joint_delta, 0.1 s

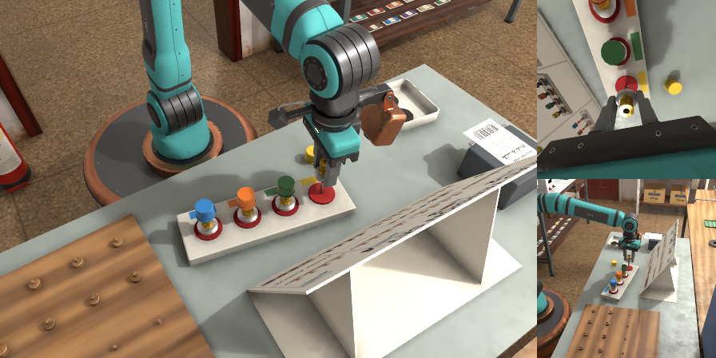R joints 20 5 98 0 77 -74, 664 -220 87, 0 0 -100, -80 59 0, 34. Camera 866 -693 664, -36 54 -76, 83 55 -1

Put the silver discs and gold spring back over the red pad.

R500504522500474499466
